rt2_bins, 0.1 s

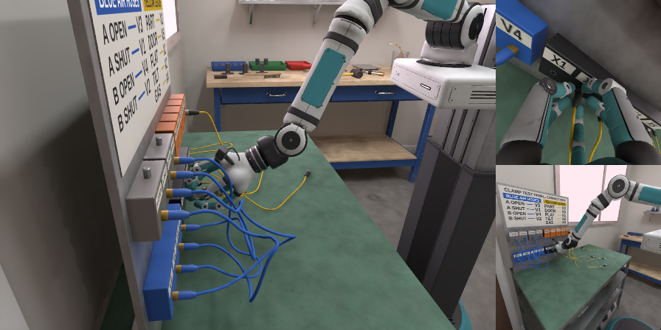R 763 364 127, 86 10 -50, -4 -96 -27, 28, tips 0 -22 146, 21 -7 147, 13 18 147, -13 18 146, -21 -7 147. Base. Camera 638 1001 520, 1 -90 -45, -100 -1 1

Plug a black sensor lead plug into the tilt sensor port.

0 125 128 128 128 128 128 193 128 128 128 128 128 128 128 128 128 128 128 128 128 128 128 128 128 128
